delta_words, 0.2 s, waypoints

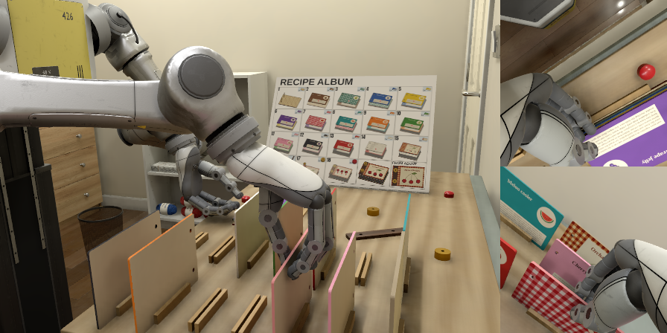R 45 245 501, 0 100 0, 96 0 -29, 0, tips 17 42 134, 25 57 135, 7 56 134, -12 54 132. L -45 303 902, 86 40 -31, 40 -91 -8, 8, tips 16 -38 134, 25 -63 136, 6 -61 134, -12 -59 131. Base. Camera 1198, -1 25 97, 100 4 0

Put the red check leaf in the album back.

R right 0 tipaway 0 open 1t502517494i498491497m500497498r500496498 L left 5 open 1t500500500i500498500m500498501r500496500 B500500500
